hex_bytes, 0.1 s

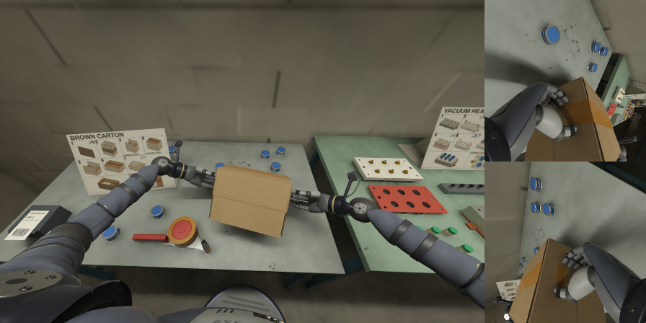R 190 544 345, -96 0 26, 13 87 48, 50, tips 15 14 124, 21 80 125, 4 80 125, -12 80 122, -28 82 109. L -96 544 420, 97 0 -25, -12 -87 -48, 50, tips 15 -14 124, 21 -79 125, 4 -79 125, -13 -80 122, -28 -82 109. Base. Head 9 47. Camera 1495, 0 73 68, 100 0 0

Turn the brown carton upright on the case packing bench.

7EB82B7FD7FC7F58E77D880D8008058008008008008008008008008008008008007EC7D18017FC80F719798800800800800800800800800800800800800800800800800800800800800
